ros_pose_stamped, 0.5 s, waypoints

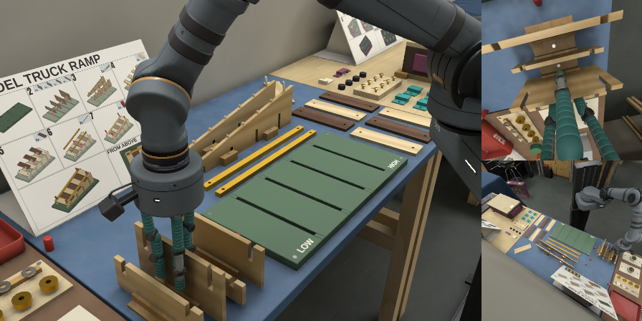R 586 118 41, 0 1 -100, -99 17 0, 34. Base. Camera 487 691 572, -1 -87 -50, -100 1 0
pose: {position: {x: 0.5859, y: 0.1176, z: 0.0412}, orientation: {x: -0.645, y: 0.764, z: 0.002, w: 0.002}}
gripper: {position: 0.0340}
base: {forward: 0.0000, left: 0.0000, turn_left: 0.000}

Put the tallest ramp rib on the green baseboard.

pose: {position: {x: 0.5854, y: 0.1174, z: 0.0418}, orientation: {x: -0.645, y: 0.764, z: 0.002, w: 0.003}}
gripper: {position: 0.0000}
base: {forward: -0.0001, left: -0.0002, turn_left: 0.000}
